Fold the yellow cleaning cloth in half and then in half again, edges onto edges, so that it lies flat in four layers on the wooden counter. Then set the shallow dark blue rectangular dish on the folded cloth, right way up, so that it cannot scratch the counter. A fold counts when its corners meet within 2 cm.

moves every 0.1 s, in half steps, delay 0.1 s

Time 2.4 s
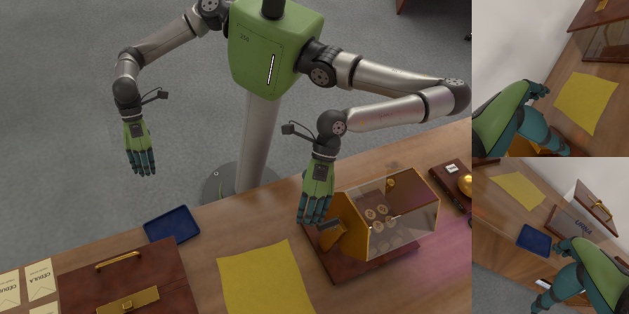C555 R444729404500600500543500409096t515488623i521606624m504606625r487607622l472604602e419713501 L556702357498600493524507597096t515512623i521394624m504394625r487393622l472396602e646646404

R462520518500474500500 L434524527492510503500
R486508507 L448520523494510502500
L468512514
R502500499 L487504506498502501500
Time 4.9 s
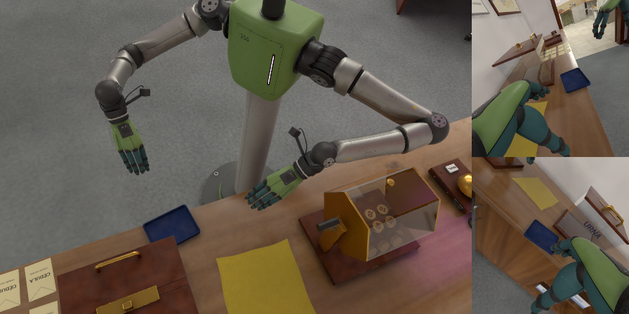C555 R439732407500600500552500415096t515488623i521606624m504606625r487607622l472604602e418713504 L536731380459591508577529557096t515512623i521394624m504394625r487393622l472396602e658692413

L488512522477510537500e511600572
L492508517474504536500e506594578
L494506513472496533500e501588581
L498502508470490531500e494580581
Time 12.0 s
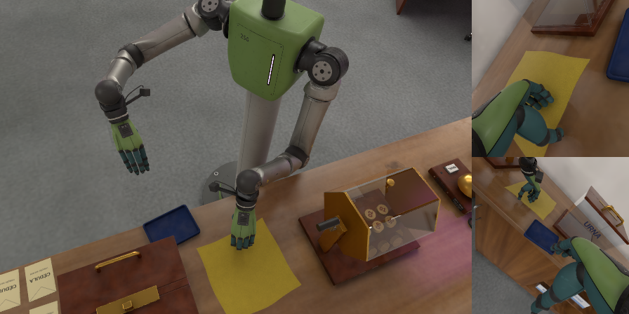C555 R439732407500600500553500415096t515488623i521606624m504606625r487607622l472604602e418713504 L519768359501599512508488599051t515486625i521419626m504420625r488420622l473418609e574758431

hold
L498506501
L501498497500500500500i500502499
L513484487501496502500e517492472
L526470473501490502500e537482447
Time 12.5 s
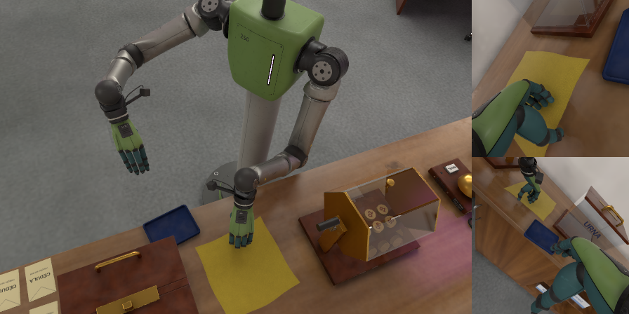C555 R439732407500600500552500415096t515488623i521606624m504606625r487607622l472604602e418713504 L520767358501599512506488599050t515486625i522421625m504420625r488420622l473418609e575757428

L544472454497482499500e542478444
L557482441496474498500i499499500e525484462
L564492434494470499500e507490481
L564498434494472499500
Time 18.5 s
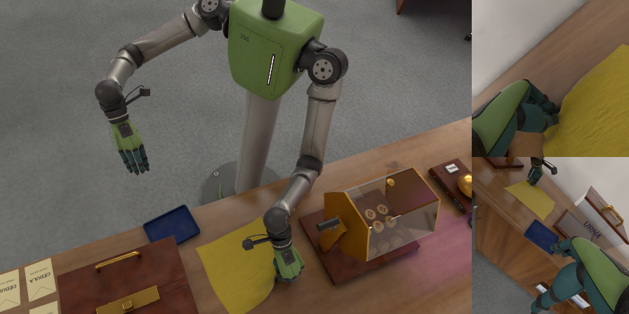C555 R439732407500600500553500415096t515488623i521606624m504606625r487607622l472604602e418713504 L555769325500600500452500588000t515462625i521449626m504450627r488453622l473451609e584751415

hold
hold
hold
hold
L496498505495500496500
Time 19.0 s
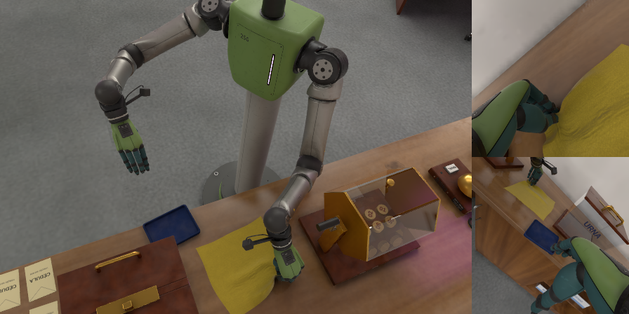C555 R439732407500600500553500415096t515488623i521606624m504606625r487607622l472604602e418713504 L555769325500600500452500588000t515461625i522449626m504451626r488453622l473451609e584751416

L494488509489500495500
L494478509488500493500
L497478507488500493500
L498486504
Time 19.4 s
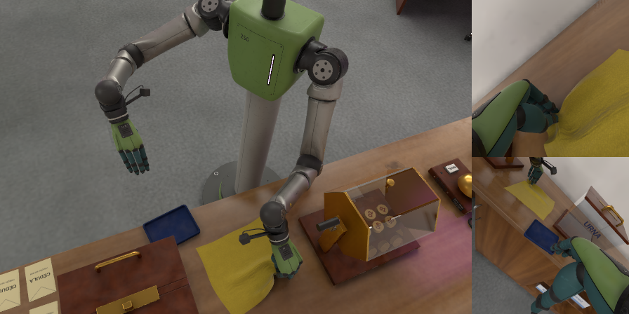C555 R439732407500600500552500415096t515488623i521606624m504606625r487607622l472604602e418713504 L554765326505600492452509587000t515460625i522449626m504451626r488453622l473451609e585753417

hold
hold
hold
hold
L489492524488500493500
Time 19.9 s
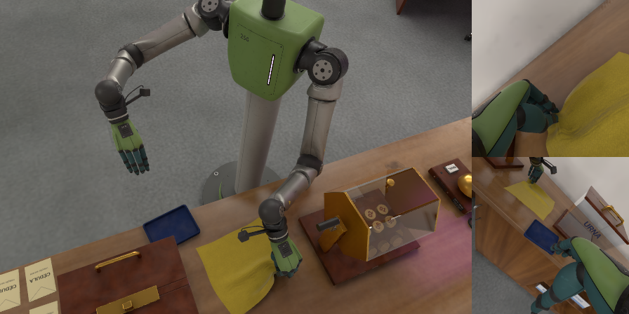C555 R439732407500600500553500415096t515488623i521606624m504606625r487607622l472604602e418713504 L554765326505599491452510587000t515460625i522449626m504451626r488453622l473451609e585753417

L476484547477500487500
L469484561474500486500
L468490560478500488500
L464496562482500490500e505516537
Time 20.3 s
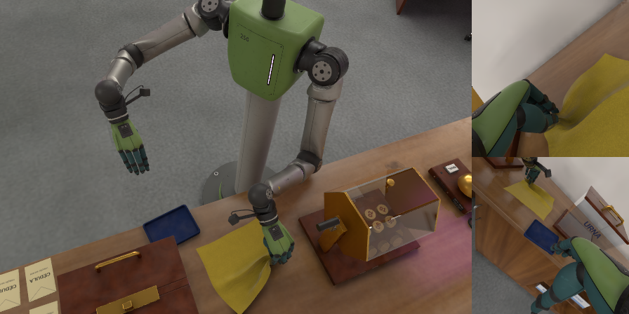C555 R439732407500600500553500415096t515488623i521606624m504606625r487607622l472604602e418713504 L548762338514596474454530584000t515460625i522449626m504451626r488453622l473451609e586757427

L464500562486500493500
L466506561488500493500
L468508557489500495500
L473512549492500496500
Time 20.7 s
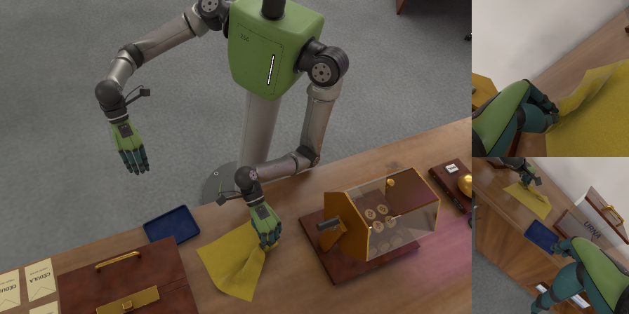C555 R439732407500600500553500415096t515488623i521606624m504606625r487607622l472604602e418713504 L541762351519591465456540580000t515460625i522449626m504451626r488453622l473451609e585760434

L477516541
L482518534499500498500i496526486
L484518530
L490512518
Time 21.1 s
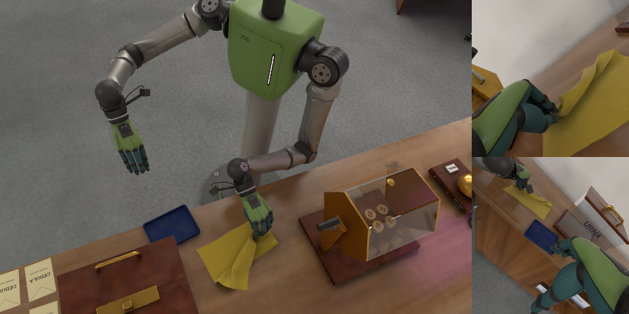C555 R439732407500600500553500415096t515488623i521606624m504606625r487607622l472604602e418713504 L536766359521591463456542579000t515460625i522449626m504451626r488453622l473451609e584761440

hold
hold
hold
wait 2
L492500506500496500500
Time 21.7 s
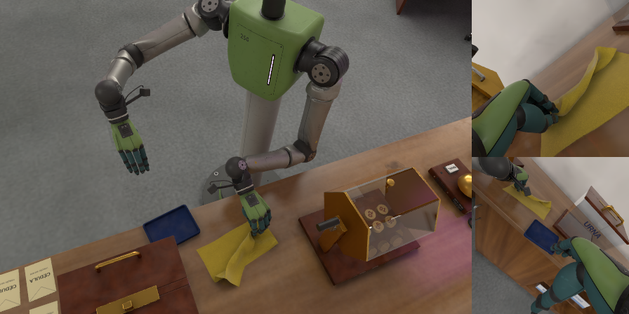C555 R439732407500600500553500415096t515488623i521606624m504606625r487607622l472604602e418713504 L536766359521591463456542579000t515460625i522449626m504451626r488453622l473451609e584762440

L485500510500490500500
L487500509
hold
hold
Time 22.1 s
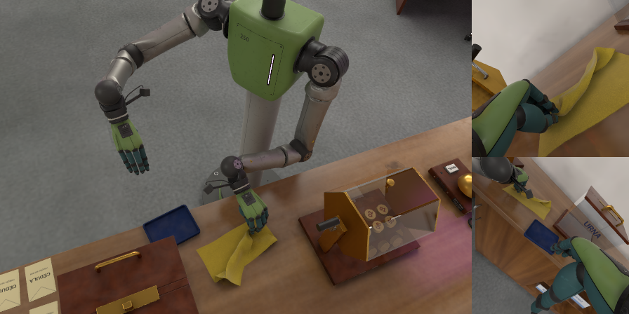C555 R439732407500600500552500415096t515488623i521606624m504606625r487607622l472604602e418713504 L534766361522591464453542577000t515460625i522449626m504451626r488453622l473451609e580761441

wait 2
Lt507456474m502514492l500499500
Lt504469484i498516492m501506495r499494501l498494501
Lt501496496i499496498m500490498r499486501l498484501
Lt501516500i500482500m501482500r499478500l500479500
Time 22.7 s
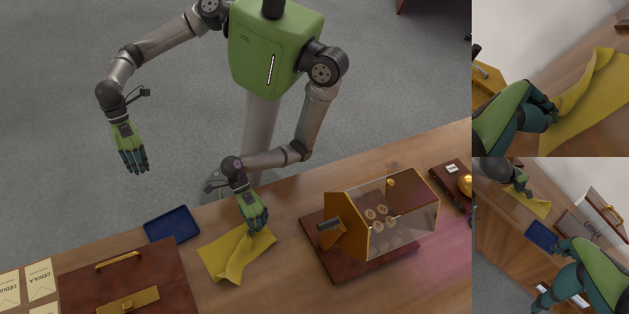C555 R439732407500600500552500415096t515488623i521606624m504606625r487607622l472604602e418713504 L534766361522591464453542577000t514460624i520448626m503450626r487449622l471447610e580761441

Lt502520500i501481500m501479500r500482500
Lt501519501i501484500m501486500r501489499
Lt500507500i500494499l501495499
Li500499500m500499500
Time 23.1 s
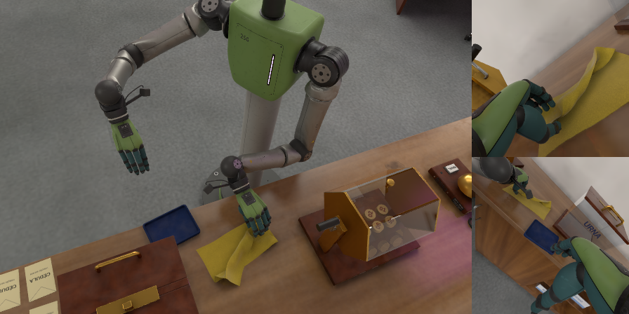C555 R439732407500600500553500415096t515488623i521606624m504606625r487607622l472604602e418713504 L534766361522591464453542577035t515478624i521428625m504428625r487429622l472429610e580761441

L500500500501500502500l500498500
L499500503512500507500t500499500e497498495
L498498504522502512500i500501500
L498498504527504516500
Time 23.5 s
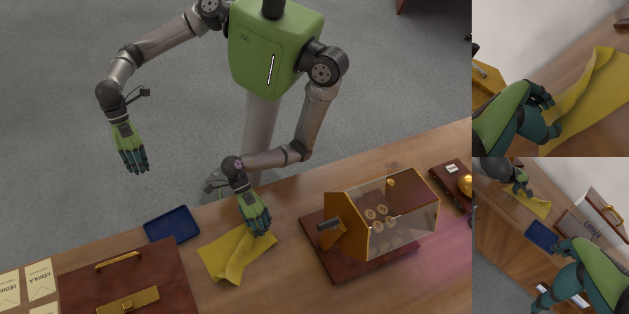C555 R439732407500600500553500415096t515488623i521606624m504606625r487607622l472604602e418713504 L534766361519593469452536580035t515478624i521428625m504428625r487428622l472426609e579761440

L498498504528504517500
L498498504528502517500
L498500504527502516500
L498500504527504516500
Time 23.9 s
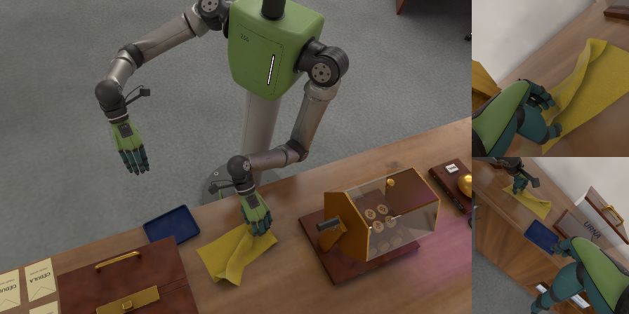C555 R439732407500600500553500415096t515488623i521606624m504606625r487607622l472604602e418713504 L532766363506599490451512586034t515478624i521429625m504428625r487428622l472426609e574761440

L498500504527504516500
L496500505529502515500
L496500508526504514500
L488500522515512509500
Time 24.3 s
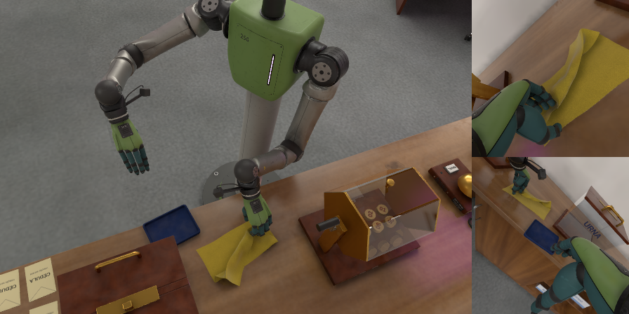C555 R439732407500600500552500415096t515488623i521606624m504606625r487607622l472604602e418713504 L531766365494599511453488588034t515478624i521429625m504428625r487428622l472426609e569759438

L480500539508518504500e506504513
L475500545506520501500
L474498544503522501500
L478488536494522499500
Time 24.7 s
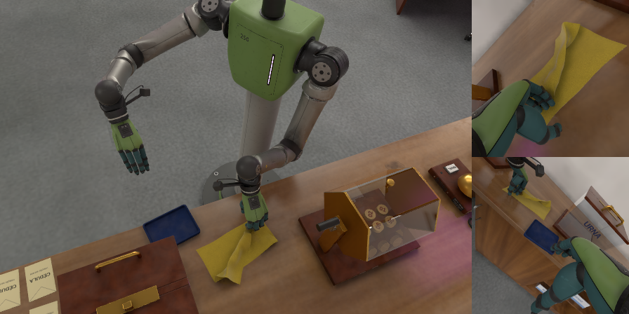C555 R439732407500600500552500415096t515488623i521606624m504606625r487607622l472604602e418713504 L527766373493598518466480592034t515478624i521429625m504428625r487428622l472426609e570760441

L485474529489522498500
L492464517485518495500
L497462509483516497500
L498476504489510498500
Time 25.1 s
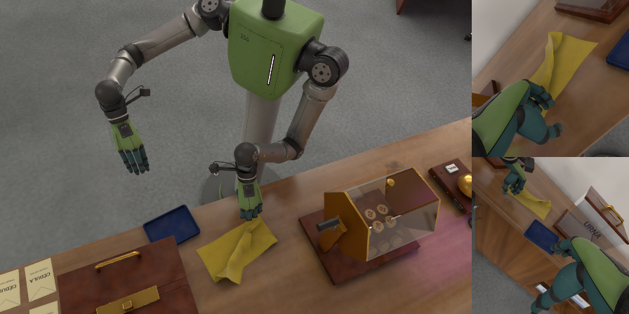C555 R439732407500600500553500415096t515488623i521606624m504606625r487607622l472604602e418713504 L524760379498600510480490598034t515478624i521429625m504428625r487428622l472426609e573761442

hold
hold
hold
L502486470494496499500t500498500i500503500m500503500r500503500l500503500
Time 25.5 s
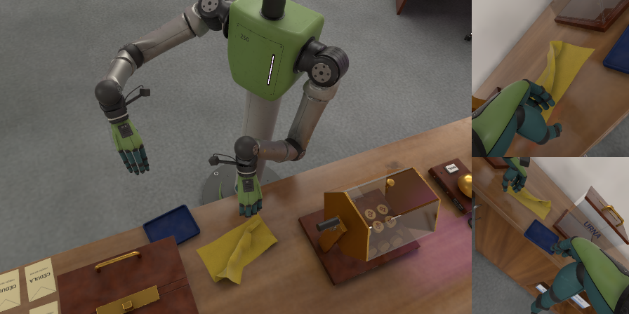C555 R439732407500600500553500415096t515488623i521606624m504606625r487607622l472604602e418713504 L524758379499600506483494598034t515478624i521429625m504428625r487428622l472426609e574761441

L504474437492492498500t500496500m500501500
L500474413492488498500t501482496i500509498m500505499
L495482402494484499500t500499500i500502500m500501500r500501500
L492490397497484499500t501489497i500507498m500505499e471468435
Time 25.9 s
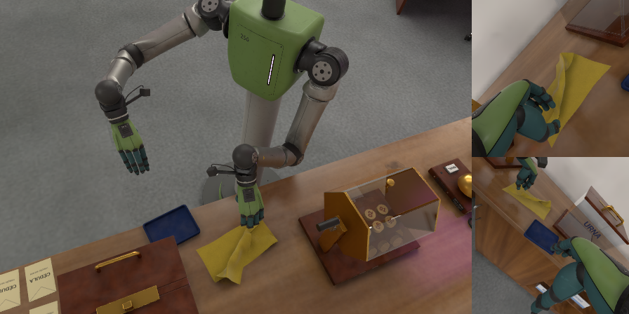C555 R439732407500600500552500415096t515488623i521606624m504606625r487607622l472604602e418713504 L524753361500600501474499597018t516467622i521436624m504432625r487431622l472429609e568757430

L492494393497484499500t499508502i500496501m500500501e472464432
L491496391497484499500e470460436
L489498397498484501500e468456440
L492504407498484501500
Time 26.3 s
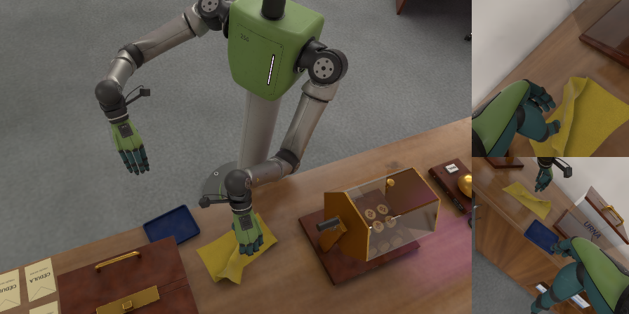C555 R439732407500600500552500415096t515488623i521606624m504606625r487607622l472604602e418713504 L522753338500600501463499593027t515474624i521432625m504432626r488431622l472429609e562748416

L493510421500486500500
L496520440499490498500
L500528460497494499500
L500520478498496501500
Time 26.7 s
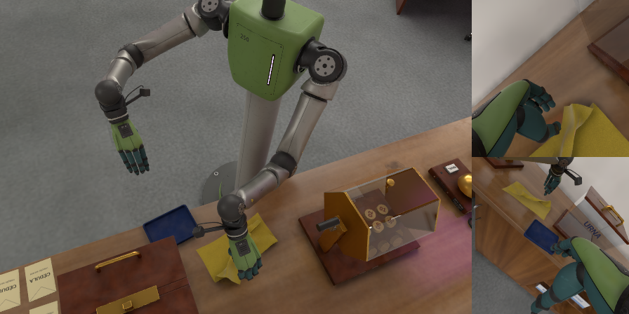C555 R439732407500600500553500415096t515488623i521606624m504606625r487607622l472604602e418713504 L521756324500600501456499590028t515475624i521432625m504432626r488431622l472429609e558741409

hold
hold
hold
L505512489489500495500t500502500i500498500m500497500r500498500l500498500
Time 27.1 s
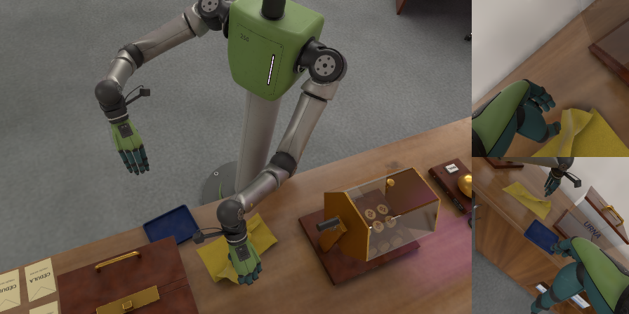C555 R439732407500600500553500415096t515488623i521606624m504606625r487607622l472604602e418713504 L521757323500600501455499589028t515475624i521432625m504432626r488431622l472429609e558741409

L507524478479500490500t500503500i500497500r500497500l500497500e530512502
L510530475475500488500e543512493
L509530477475500488500e542508491
L506528484483500492500e532506493
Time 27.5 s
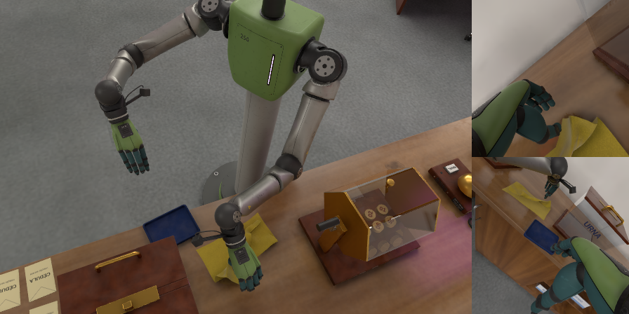C555 R439732407500600500553500415096t515488623i521606624m504606625r487607622l472604602e418713504 L523763318509598484455519588033t515477624i521429625m504429626r487428622l472426609e565743408

L504524492491500497500e521502496
L502522496
L501520497
L506512491
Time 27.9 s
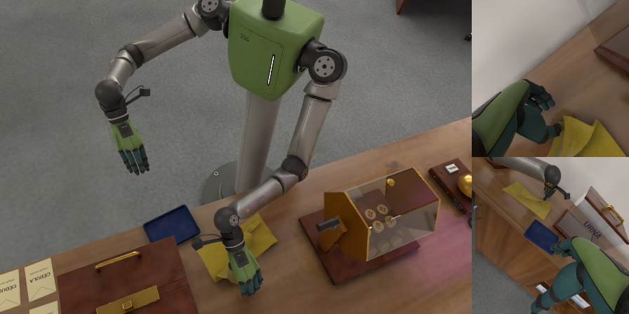C555 R439732407500600500553500415096t515488623i521606624m504606625r487607622l472604602e418713504 L523768316510597479456523587033t514477624i521429625m504429626r487428622l472426609e568744407

L513506484
L517506479
L516502480t501501500
L508490490506500501500
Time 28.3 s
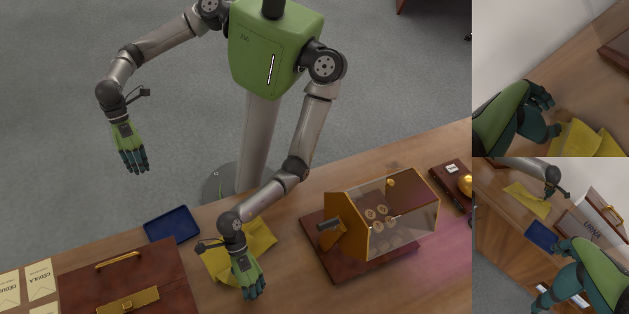C555 R439732407500600500553500415096t515488623i521606624m504606625r487607622l472604602e418713504 L526768312510597480456523587033t515477624i521429625m504429626r487428622l472426609e569742406

L498476501511500505500
L489474517515500509500
L484484530519500511500
L482492534521500510500e497494495
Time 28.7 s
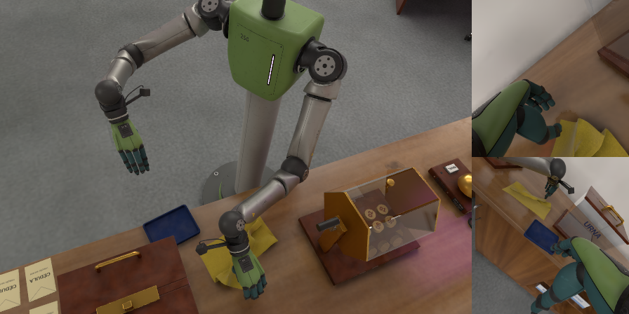C555 R439732407500600500553500415096t515488623i521606624m504606625r487607622l472604602e418713504 L524764316504599491455510589034t515478624i521429625m504429626r487428622l472426609e566741405

L484494530517500508500e506490487
L490496518511500505500e505492489
hold
hold
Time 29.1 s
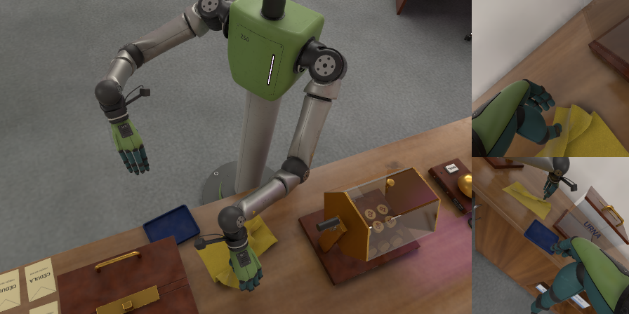C555 R439732407500600500553500415096t515488623i521606624m504606625r487607622l472604602e418713504 L522763321500600499455501589034t515478624i521429625m504429626r487428622l472426609e567740403

hold
L500518500502510499500t500498500i500501500m500501500r500502500l500502500
L498534501504518499500t501490498i500505499m500504499
L500526500503514501500t500498500i500502500m500502500
Lt500491498i500505499m500504499r500507500l500507500
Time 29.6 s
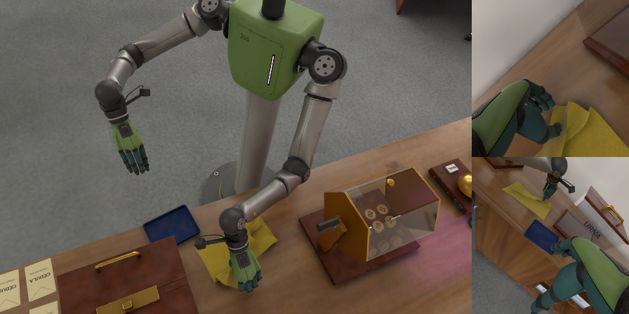C555 R439732407500600500553500415096t515488623i521606624m504606625r487607622l472604602e418713504 L521767321500600501462499593026t516473623i521432625m504432625r488430622l472428609e569741404

L500500500t499503501i500499500m500499500r500501500l500501500
Lr500499500l500499500
hold
hold
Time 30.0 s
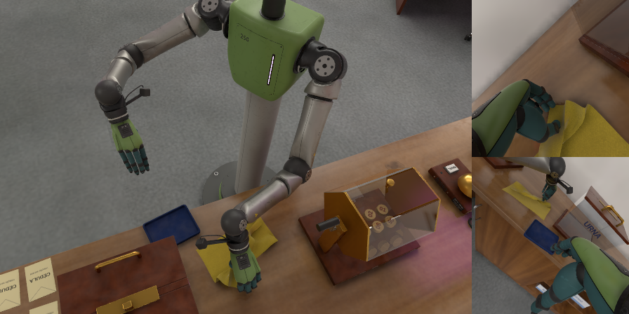C555 R439732407500600500552500415096t515488623i521606624m504606625r487607622l472604602e418713504 L521768321500600501463499593027t515474624i521432625m504431625r487431622l472429609e570741404

Lt500501500
hold
L498504501
L498508501
L500512500
L500512500
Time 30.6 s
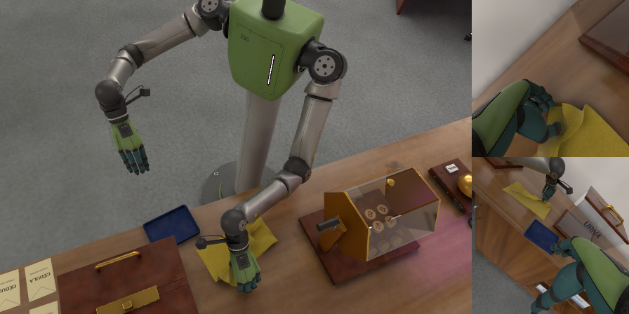C555 R439732407500600500552500415096t515488623i521606624m504606625r487607622l472604602e418713504 L521769321500600501463499593029t515475624i521431625m504431625r487431622l472429609e570742404

L500510500
L500500500
hold
Lt501501500
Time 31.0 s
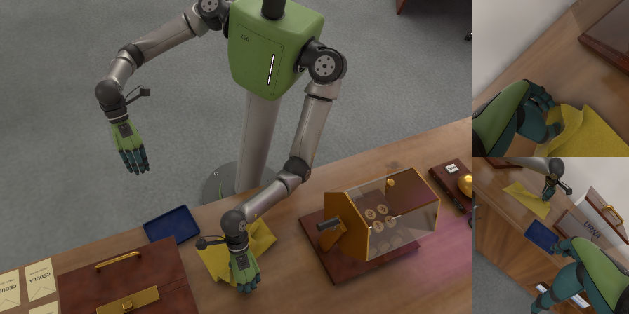C555 R439732407500600500552500415096t515488623i521606624m504606625r487607622l472604602e418713504 L521769321500600501463499593029t514475624i521431625m504431625r487431622l472429609e569742404

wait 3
L500504500t501500501
L500508500
hold
L501510502
hold
hold
L499510503t501494500i500503500m500505500r500505500l500505500
